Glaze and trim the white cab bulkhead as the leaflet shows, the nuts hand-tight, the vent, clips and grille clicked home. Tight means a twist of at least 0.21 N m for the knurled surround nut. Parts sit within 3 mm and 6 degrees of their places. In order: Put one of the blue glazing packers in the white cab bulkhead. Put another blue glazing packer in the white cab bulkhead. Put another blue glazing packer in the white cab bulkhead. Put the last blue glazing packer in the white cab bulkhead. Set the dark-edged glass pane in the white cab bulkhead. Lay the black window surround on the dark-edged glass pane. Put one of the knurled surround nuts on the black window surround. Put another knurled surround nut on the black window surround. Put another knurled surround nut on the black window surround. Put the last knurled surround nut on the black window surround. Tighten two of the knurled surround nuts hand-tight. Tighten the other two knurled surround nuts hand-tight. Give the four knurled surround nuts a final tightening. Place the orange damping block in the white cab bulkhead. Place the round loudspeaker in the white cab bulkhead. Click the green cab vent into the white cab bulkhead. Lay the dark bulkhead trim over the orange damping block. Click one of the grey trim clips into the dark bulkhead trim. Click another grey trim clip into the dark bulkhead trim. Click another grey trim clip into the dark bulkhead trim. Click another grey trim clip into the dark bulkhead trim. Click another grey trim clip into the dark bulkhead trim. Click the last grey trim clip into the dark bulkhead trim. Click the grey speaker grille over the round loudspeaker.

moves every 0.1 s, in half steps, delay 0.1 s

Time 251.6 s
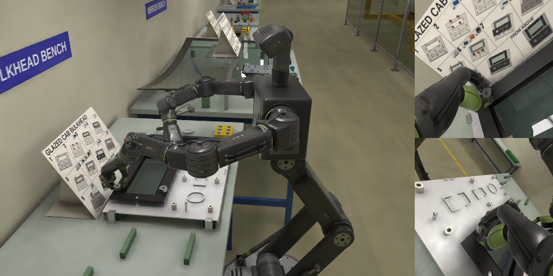C526 R463691605500600500528500404019t514529624i524562625m506564626r490543556l478542551e493643690 L411690549500600500597500477019t522471624i523436625m505440625r490457556l478458551e491632492

R503498500500494500500 L500498500500484500500t489469487
R503498500500488500500 L502498501500472500500
L500498500499478502500t489469487
hold
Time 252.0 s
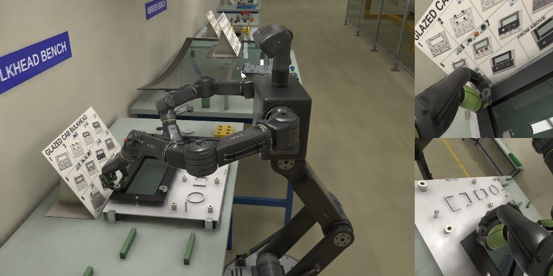C526 R463691605500600500533500406019t515529624i524563625m506563626r490543556l478542551e493643689 L411690549500600500600500491019t518472624i523437625m505439625r490457556l478458551e490632493

hold
Rt507532486i497485494m499480490
L503498500500500500500i498514495
hold
hold
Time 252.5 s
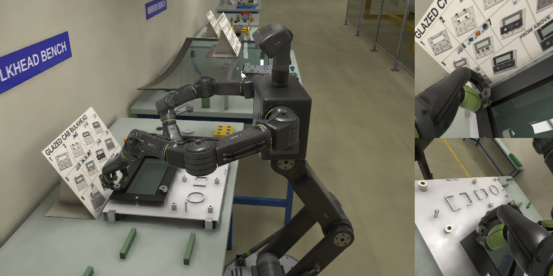C526 R463691605500600500533500406020t515528624i524563625m507563625r490543556l478542551e493643689 L411690549500600500600500494020t515472624i523437625m505438625r490457556l478458551e490632494

hold
L503498500500500500500
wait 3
Rt506531488i497486495m498481491 Lt496470488i498513496
Rt503516496i499493498m499491496 L501498498t496485495i499507498m501507497
Rt500499500i500501500m501500500 L500498497500504500500t500501500i500499500m500499500
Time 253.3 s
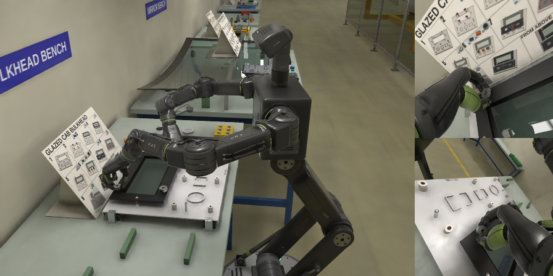C526 R463691605500600500534500406020t515528624i524563625m507563625r490543556l478542551e493643689 L411690549499600500600501494020t514472624i523437625m505438625r490457556l478458551e490632494

Rt500498500i500502500m501502500 L500498494t500502500i500498500m500498500
Rt501496500i500504500m501504500 Lt499503500i500496500m499495500
Rt501490500i500511500m500512500r500498502l500499502 L501498498t499509499i500488500m500487500r500501502l500501502
R502498501t501490500i500512500m499514499r500499504l500499503 Lt500510499i500488500r500501504l500501503
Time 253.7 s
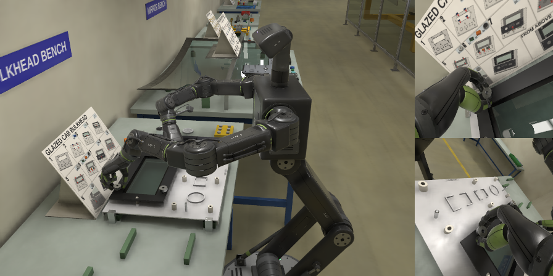C526 R463691605500600500533500406026t515525624i524565625m507566626r490543556l478542551e493643689 L410690548500600500600500493026t515476624i524434625m505436625r490457556l478458551e490632493

Rt500494500i500508500m499508500r500498507l501497504 L503498503t500506500i500493500m501492500r500503505l501503504
Rl501499505 Li500499500r500501506l501501505
Rt499501500m500498500r500500504
Rr500500502l500500503 Lt500499500r500500504l500500503
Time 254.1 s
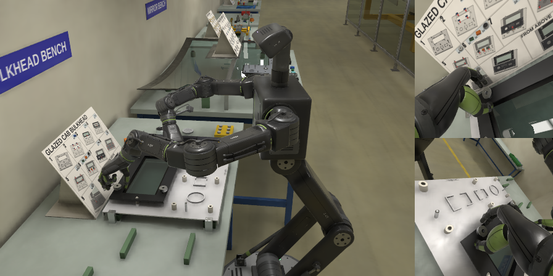C526 R463691605501600500533500406046t516516624i524576625m507578625r490541562l479539555e493643689 L410690549500600500600500493045t515484624i524423625m506424625r490460561l479461556e490632493

Rm500499500r500500502
Rl500500502 Ll500500502
R503496500r500499501 L502494501
R503492500r500499501 L502492501r500500501
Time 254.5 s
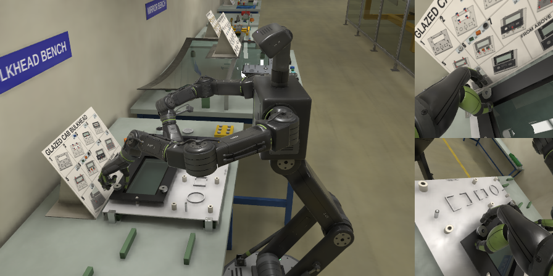C526 R463691605500600500533500406044t515517624i524576625m507576625r490541565l478539559e493643689 L410690549500600500600500493044t515483624i524424625m506424625r490460565l479461559e490632493

R503486500 L503486500
R503480500 L503478500
R490476502 L514472499
R471472506 L534466497
